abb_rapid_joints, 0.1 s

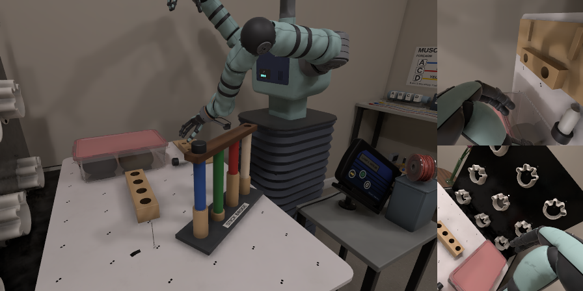R joints 142 58 -86 98 -109 106 -143, 428 -69 557, 0 0 -100, 100 0 0, 81, tips 13 -10 103, 18 89 104, 3 89 105. L joints 104 24 -121 108 9 -45 81, 448 -72 111, 65 -4 -76, 5 100 -2, 49, tips 13 -9 105, 18 -70 106, 4 -70 105. Torso joints 273. Base. Camera 814 762 429, -49 -79 -36, -85 52 1
T_ROB_R: MoveAbsJ [141.7,58.3,-86.0,98.4,-109.4,105.9,-143.4], vmax, fine, tool0;
T_ROB_R: g_MoveTo 80.6;
T_ROB_R: Set_thumb [12.6,-10.3,103.3];
T_ROB_R: Set_index [17.8,89.0,104.3];
T_ROB_R: Set_middle [3.4,89.5,105.3];
T_ROB_L: MoveAbsJ [104.4,23.8,-120.7,107.9,9.5,-45.2,80.8], vmax, fine, tool0;
T_ROB_L: g_MoveTo 48.5;
T_ROB_L: Set_thumb [13.1,-8.5,104.6];
T_ROB_L: Set_index [18.0,-69.6,105.6];
T_ROB_L: Set_middle [3.6,-69.8,105.4];
Set_torso [273.3];
Set_base [0.0,0.0,0.0];

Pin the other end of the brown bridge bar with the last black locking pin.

T_ROB_L: MoveAbsJ [105.1,23.3,-122.0,108.0,9.2,-44.1,80.8], vmax, fine, tool0;
T_ROB_L: g_MoveTo 48.6;
T_ROB_L: Set_thumb [13.2,-8.4,104.5];
T_ROB_L: Set_index [18.0,-69.7,105.6];
